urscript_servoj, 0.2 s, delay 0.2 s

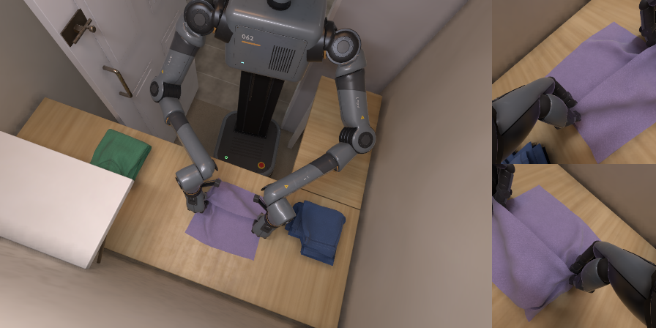R joints 28 29 -39 92 38 -82 45, 552 -113 840, -43 12 -89, 90 5 -43, 0, tips 14 44 122, 24 53 125, 6 55 126, -13 50 121. L joints 46 39 -59 84 59 -69 38, 583 113 840, -45 -2 -89, -87 24 43, 0, tips 17 -41 124, 24 -54 126, 6 -50 124, -13 -51 121. Torso joints 714. Base. Camera 749 6 1887, -34 1 -94, -21 98 8
servoj([0.4956, 0.5092, -0.6840, 1.6088, 0.6602, -1.4232, 0.7793]) # right
rq_move(255) # right
set_thumb([0.014, 0.044, 0.122]) # right
set_index([0.024, 0.053, 0.125]) # right
set_middle([0.006, 0.055, 0.126]) # right
set_ring([-0.013, 0.050, 0.121]) # right
servoj([0.8097, 0.6754, -1.0337, 1.4644, 1.0306, -1.1979, 0.6572]) # left
rq_move(255) # left
set_thumb([0.017, -0.041, 0.124]) # left
set_index([0.024, -0.054, 0.126]) # left
set_middle([0.006, -0.050, 0.124]) # left
set_ring([-0.013, -0.051, 0.121]) # left
set_torso([0.714])
set_base([0.000, 0.000, 0.0000])

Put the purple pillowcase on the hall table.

servoj([0.5263, 0.4996, -0.6789, 1.5698, 0.6744, -1.4219, 0.7647]) # right
rq_move(218) # right
set_thumb([0.017, 0.029, 0.124]) # right
set_index([0.025, 0.064, 0.124]) # right
set_middle([0.006, 0.062, 0.124]) # right
set_ring([-0.014, 0.063, 0.121]) # right
servoj([0.8372, 0.6512, -1.0297, 1.4140, 1.0465, -1.2024, 0.6344]) # left
rq_move(222) # left
set_thumb([0.017, -0.031, 0.124]) # left
set_index([0.025, -0.063, 0.124]) # left
set_middle([0.006, -0.063, 0.124]) # left
set_ring([-0.014, -0.062, 0.121]) # left
set_base([0.000, 0.000, 0.0003])
